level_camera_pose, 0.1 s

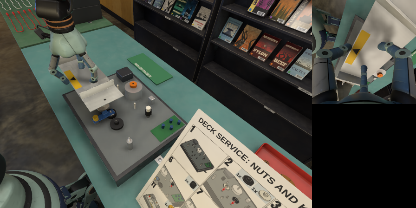R -221 348 417, 0 100 0, 78 0 63, 72, tips 0 -41 146, 39 22 146, -39 22 146. Base. Camera 1295, 5 75 66, 100 -6 0
R445587354500600500578500563072t500500500i500500500m500500500 B500500500

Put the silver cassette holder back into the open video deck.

R450587348500600500578500563057t500506499i484495497m515496497
